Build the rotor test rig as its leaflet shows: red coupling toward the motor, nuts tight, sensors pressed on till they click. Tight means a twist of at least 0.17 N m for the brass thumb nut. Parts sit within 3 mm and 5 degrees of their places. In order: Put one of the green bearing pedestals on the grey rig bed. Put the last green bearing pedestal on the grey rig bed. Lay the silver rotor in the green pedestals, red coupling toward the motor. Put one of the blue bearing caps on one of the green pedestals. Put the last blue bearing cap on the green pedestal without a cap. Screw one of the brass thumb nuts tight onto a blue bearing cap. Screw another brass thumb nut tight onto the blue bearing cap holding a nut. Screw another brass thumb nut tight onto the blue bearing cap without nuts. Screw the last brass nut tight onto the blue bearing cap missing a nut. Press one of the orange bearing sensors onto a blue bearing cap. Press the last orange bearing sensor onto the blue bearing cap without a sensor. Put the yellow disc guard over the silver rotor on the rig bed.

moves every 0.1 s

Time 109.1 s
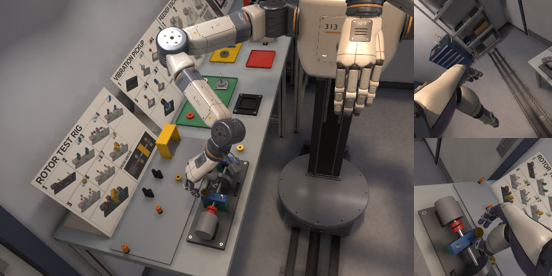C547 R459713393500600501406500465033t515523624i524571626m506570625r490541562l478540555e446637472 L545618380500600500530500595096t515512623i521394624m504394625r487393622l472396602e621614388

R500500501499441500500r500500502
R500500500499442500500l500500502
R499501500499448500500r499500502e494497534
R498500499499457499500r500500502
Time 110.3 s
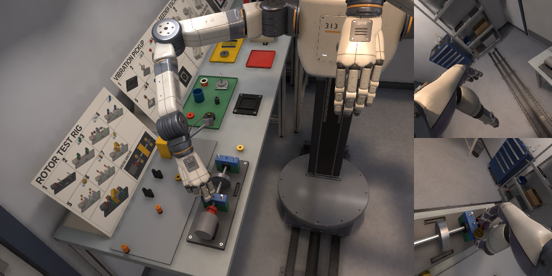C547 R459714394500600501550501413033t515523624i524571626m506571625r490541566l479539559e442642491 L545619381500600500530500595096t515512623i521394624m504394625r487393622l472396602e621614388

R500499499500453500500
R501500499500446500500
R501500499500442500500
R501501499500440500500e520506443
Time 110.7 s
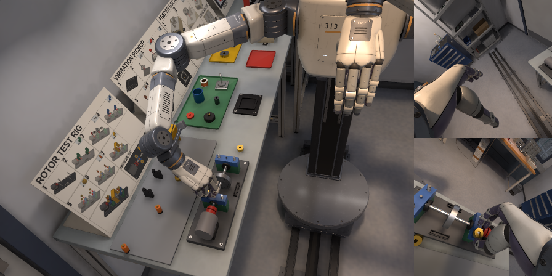C547 R459713393500600500594500467033t515523624i524571626m506571625r490541566l479539559e445647476 L545618381500600500530500595096t515512623i521394624m504394625r487393622l472396602e621614388

R500502500501440500500
R500502500501440501500
R500504500501447501500e528503453
R500505500501455501500e525500463
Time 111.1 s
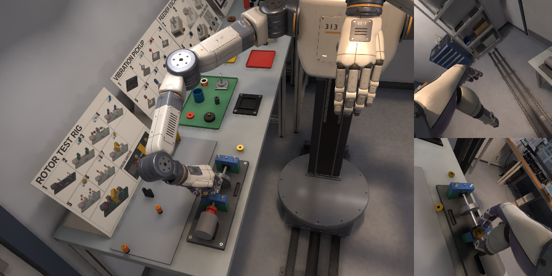C547 R459714393501600499590499544033t515523624i524571626m506571625r491541566l479539559e455649455 L545618380500600500530500595096t515512623i521394624m504394625r487393622l472396602e621614388

R499504500501473501500
R499502500501487501500
hold
hold
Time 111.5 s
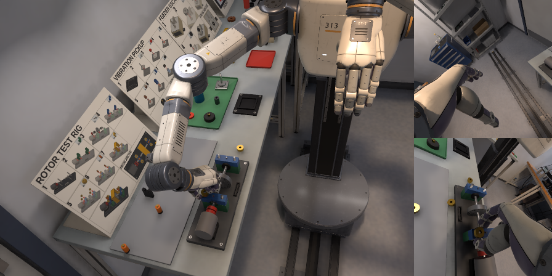C547 R459715393501600500576499565033t515523624i524571626m506571625r490541566l479539559e459649449 L545619380500600500530500595096t515512623i521394624m504394625r487393622l472396602e622613387

hold
R500501500500501501500t500504500i500494500m500495500
R500502500
R500502501500502500500t500504500i500494500m500495500
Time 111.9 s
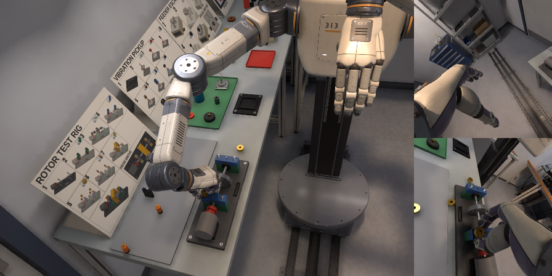C547 R459716393500600500577500564026t515526624i524567626m506567625r490541566l479539559e459649449 L545618380500600500530500595096t515512623i521394624m504394625r487393622l472396602e622613388

R500502500500504500500t500504500i500494500m500495500
R500501500500507500500i500494500m500495500
R500501500500511500500t500501500i500494500m500495500
R500500500500519500500t500499500i500499499m500495500
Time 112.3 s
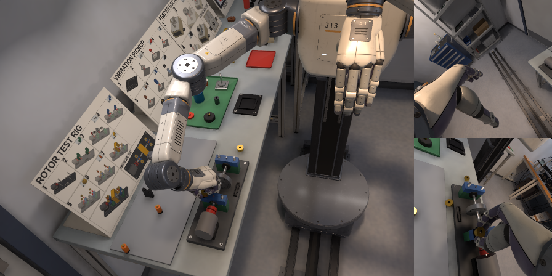C547 R459716393500600500582500557019t515528624i524562626m506561625r490541566l479539559e458649451 L545618381500600500530500595096t515512623i521394624m504394625r487393622l472396602e622613388

R500501500500529500500m500497500
R499501500499543500500t501510498i499493498m500497498r500500499e477497536
R498501500499556500500t502519495i498489498m500494497r499500497l500500498
R498500501499564500500t503525492i498486496m500491495l501500497
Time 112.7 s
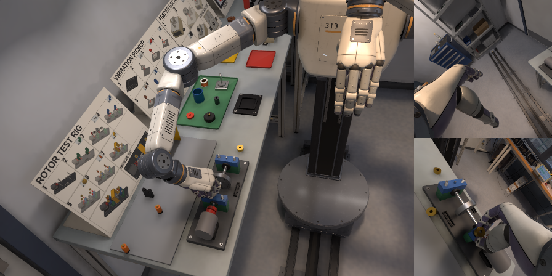C547 R459716393499600500600501505017t514529624i524560626m506560625r490541565l479539559e450649464 L545619380500600500530500595096t515512623i521394624m504394625r487393622l472396602e622614388

R499499502499563499500i497486495m500490495r500500497e476492562
R499500502499560499500i497485495m499489495r500500497l501501497
R500500501499557499500t506523493i497486495e487485546
R500499501499550500500t507523493r500500497l500500498
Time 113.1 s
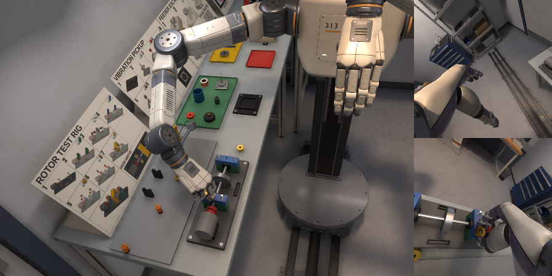C547 R459717393499600501571501430015t512530624i525560626m506560625r490541561l479540555e443645485 L545619380500600500530500595096t515512623i521394624m504394625r487393622l472396602e622614388

R500500502499540500500t507523492l500500498
R501500502500533500500r500501497l500500498
R501500502500531500500e499487509
R502500502500531500500t507523492i496485494r500501498l500501498
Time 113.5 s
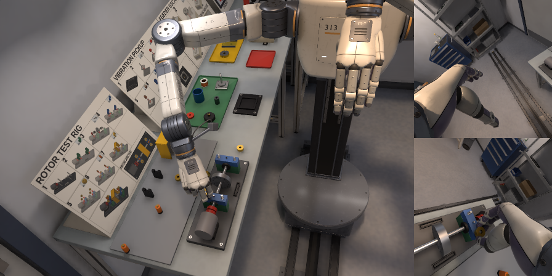C547 R459716393500600501528501404015t513530624i525560626m506560625r490541558l479540553e442640492 L545619380500600500530500595096t515512623i521394624m504394625r487393622l472396602e621614388

R502500502500531500500e500490502
R502500502500531500500
R502500501500530500500t508522492r499501499l500501499
R502500501500533501500
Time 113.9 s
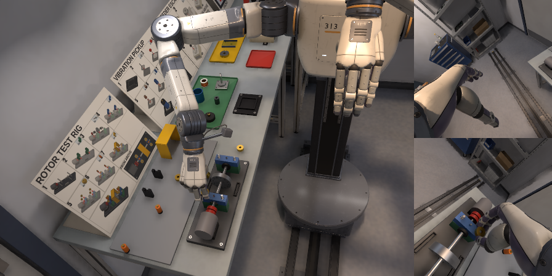C547 R459716393501600500486500401015t513530624i524561626m506560625r490542557l478541551e442638492 L545619380500600500530500595096t515512623i521394624m504394625r487393622l472396602e621614388

R502500501500540501500e502501484
R503500500500546500500
R503500500501552500500
R503500499501559500500e513501449
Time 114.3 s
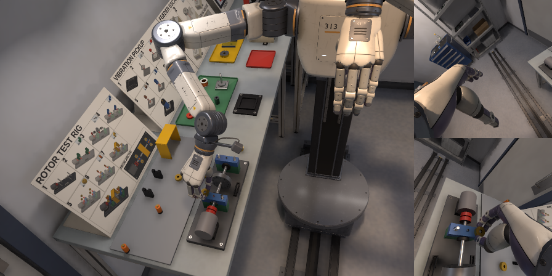C547 R458716394501600500431500428015t516530624i524561626m506559625r490542556l478542551e443639484 L545618381500600500530500595096t515512623i521394624m504394625r487393622l472396602e621614388

R503500499501563501500
R503500499501564501500e521505444
R502500498501564501500t504523492i497483493m500492496r500501500
R502500498501563500500e524509454
